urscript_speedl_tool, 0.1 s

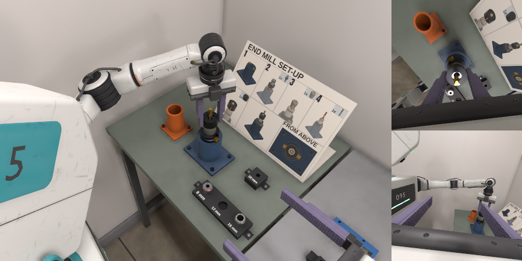R 102 500 230, -65 7 76, 76 1 65, 128. L 37 735 670, 0 100 0, 96 0 27, 50. Camera 918, -1 76 65, 100 1 0

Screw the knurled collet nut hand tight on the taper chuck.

speedl(in_tool([0.000, 0.000, -0.001, 0.00, 0.00, 0.00]), a=5) # right
rq_move(0) # right
speedl(in_tool([0.000, 0.001, 0.000, 0.00, 0.00, 2.10]), a=5) # left
rq_move(176) # left
